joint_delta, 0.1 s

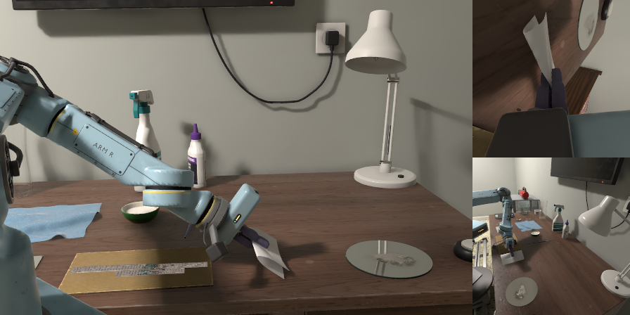R joints -60 82 -59 125 -10 -20 22, 545 -16 37, 55 -59 -59, 40 -43 81, 1. Torso joints 498. Camera -99 -473 399, 76 60 -24, 62 -79 -2

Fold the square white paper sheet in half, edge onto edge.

R487523502499519500508499
